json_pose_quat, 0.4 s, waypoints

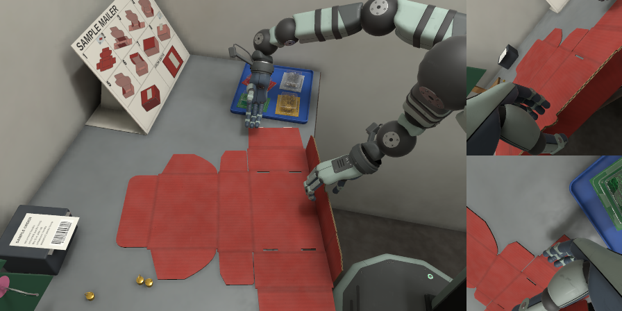R 614 -220 849, 0 99 -14, 0 -14 -99, 80, tips 13 -7 104, 17 85 105, 3 86 105, -10 86 102. L 404 -12 837, 3 0 -100, -97 -24 -3, 42, tips 13 -12 105, 18 -67 105, 4 -68 105, -11 -68 102. Base. Camera 508 538 1504, 13 -67 -73, -98 -21 2
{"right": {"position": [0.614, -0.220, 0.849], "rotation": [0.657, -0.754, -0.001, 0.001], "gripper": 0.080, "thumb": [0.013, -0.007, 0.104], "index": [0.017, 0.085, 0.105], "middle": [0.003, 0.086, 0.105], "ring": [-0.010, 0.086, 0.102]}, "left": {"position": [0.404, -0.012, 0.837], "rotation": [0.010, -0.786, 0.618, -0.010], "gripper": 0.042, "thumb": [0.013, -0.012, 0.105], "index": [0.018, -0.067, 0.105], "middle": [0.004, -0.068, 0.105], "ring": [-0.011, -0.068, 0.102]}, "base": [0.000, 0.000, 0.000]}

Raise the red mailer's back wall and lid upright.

{"right": {"position": [0.614, -0.220, 0.850], "gripper": 0.081, "index": [0.017, 0.086, 0.105]}, "left": {"position": [0.404, -0.012, 0.820], "rotation": [0.020, -0.786, 0.618, -0.017], "gripper": 0.028, "thumb": [0.013, -0.020, 0.105], "index": [0.018, -0.059, 0.105], "middle": [0.004, -0.059, 0.105], "ring": [-0.011, -0.060, 0.102]}}
